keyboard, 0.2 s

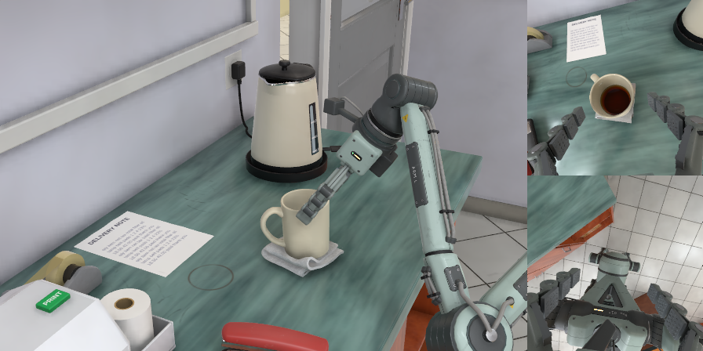R 610 284 1164, 0 100 0, 95 0 30, 116. L 84 503 946, -49 84 25, 45 0 89, 110. Camera 614, 0 43 90, 100 1 0

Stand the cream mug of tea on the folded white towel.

L> d16 r28 s8 i2 e3 j3
